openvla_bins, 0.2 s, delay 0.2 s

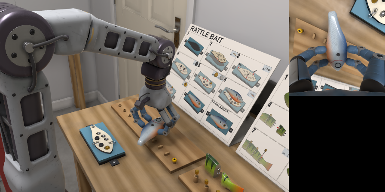R 31 98 887, 0 86 50, -84 -28 47, 46, tips 18 -31 132, 18 31 131, -18 30 131, -18 -30 131. Camera 589, 0 -86 -50

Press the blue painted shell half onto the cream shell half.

120 129 127 128 153 142 64 128 128 128 128 128 128 128 128 128 128 128 128
